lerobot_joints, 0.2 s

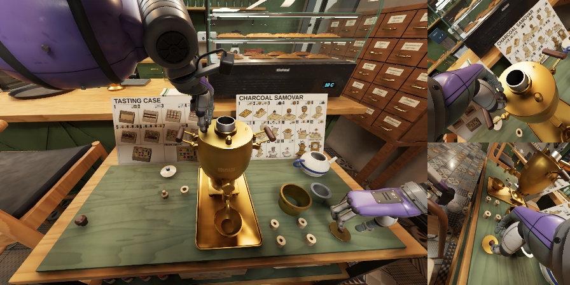R joints 132 111 -113 113 117 -63 -71, 316 -402 69, 0 0 -100, 46 89 0, 28, tips 15 26 124, 23 68 125, 6 68 126, -10 40 66. L joints 145 23 -93 102 80 -73 62, 535 -33 288, 0 1 -100, -94 34 0, 19, tips 16 -29 125, 24 -63 125, 7 -64 126, -10 -42 58. Torso joints 345. Base. Head -8 37. Camera 195 -12 479, 79 -11 -60, -14 -99 0
{"right_j1.pos": 131.8, "right_j2.pos": 110.7, "right_j3.pos": -112.6, "right_j4.pos": 113.4, "right_j5.pos": 116.8, "right_j6.pos": -62.7, "right_j7.pos": -70.5, "right_grip.pos": 29, "right_thumb_x.pos": 15.0, "right_thumb_y.pos": 25.5, "right_thumb_z.pos": 124.5, "right_index_x.pos": 23.3, "right_index_y.pos": 68.0, "right_index_z.pos": 125.4, "right_middle_x.pos": 5.8, "right_middle_y.pos": 68.1, "right_middle_z.pos": 125.5, "right_ring_x.pos": -9.8, "right_ring_y.pos": 40.2, "right_ring_z.pos": 66.1, "left_j1.pos": 145.3, "left_j2.pos": 23.5, "left_j3.pos": -93.2, "left_j4.pos": 101.6, "left_j5.pos": 79.7, "left_j6.pos": -73.1, "left_j7.pos": 62.0, "left_grip.pos": 20, "left_thumb_x.pos": 16.1, "left_thumb_y.pos": -29.4, "left_thumb_z.pos": 124.5, "left_index_x.pos": 24.1, "left_index_y.pos": -63.4, "left_index_z.pos": 125.1, "left_middle_x.pos": 6.6, "left_middle_y.pos": -64.2, "left_middle_z.pos": 125.6, "left_ring_x.pos": -9.9, "left_ring_y.pos": -41.5, "left_ring_z.pos": 58.1, "t1.pos": 345.3, "forward.pos": 0.0, "left.pos": 0.0, "turn_left.pos": 0.0, "pan.pos": -8.0, "tilt.pos": 37.1}

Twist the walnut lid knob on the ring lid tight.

{"right_j1.pos": 131.8, "right_j2.pos": 110.6, "right_j3.pos": -112.6, "right_j4.pos": 113.4, "right_j5.pos": 116.7, "right_j6.pos": -62.7, "right_j7.pos": -70.5, "right_grip.pos": 29, "right_thumb_x.pos": 15.1, "right_thumb_y.pos": 25.6, "right_thumb_z.pos": 124.5, "right_index_x.pos": 23.4, "right_index_y.pos": 68.1, "right_index_z.pos": 126.1, "right_middle_x.pos": 5.8, "right_middle_y.pos": 68.1, "right_middle_z.pos": 125.6, "right_ring_x.pos": -9.8, "right_ring_y.pos": 40.2, "right_ring_z.pos": 66.2, "left_j1.pos": 140.7, "left_j2.pos": 27.8, "left_j3.pos": -89.5, "left_j4.pos": 98.7, "left_j5.pos": 88.8, "left_j6.pos": -64.3, "left_j7.pos": 32.2, "left_grip.pos": 5, "left_thumb_x.pos": 15.0, "left_thumb_y.pos": -35.1, "left_thumb_z.pos": 122.5, "left_index_x.pos": 23.1, "left_index_y.pos": -60.3, "left_index_z.pos": 123.9, "left_middle_x.pos": 6.5, "left_middle_y.pos": -60.0, "left_middle_z.pos": 123.4, "left_ring_x.pos": -9.9, "left_ring_y.pos": -42.1, "left_ring_z.pos": 57.0, "t1.pos": 345.6, "forward.pos": 0.0, "left.pos": 0.0, "turn_left.pos": 0.0, "pan.pos": -8.0, "tilt.pos": 37.1}
